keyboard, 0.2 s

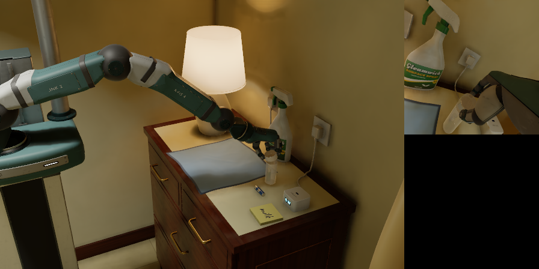R 223 715 1195, 28 94 21, 96 -28 -1, 22, tips 15 22 124, 15 71 125, 7 45 63. Camera 828, 0 47 88, 100 1 0

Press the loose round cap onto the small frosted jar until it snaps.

> f7 x15
